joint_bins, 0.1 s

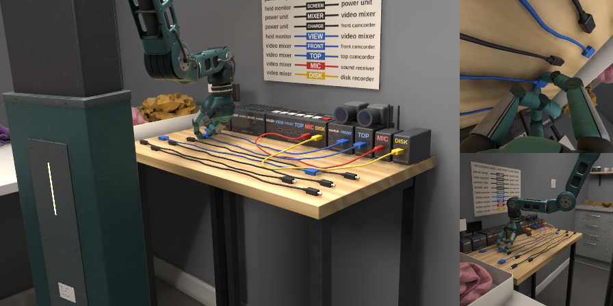R joints -9 13 79 -4 -95 -65, 472 133 12, 16 55 -82, 22 79 58, 28, tips 0 29 106, 16 9 153, -16 9 153. Torso joints 773. Base. Camera -724 -786 355, 79 55 -26, 56 -83 -5

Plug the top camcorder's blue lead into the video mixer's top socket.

128 123 143 128 118 128 23 128 128 128 128 128 128 128 128 128 128 128 128 128
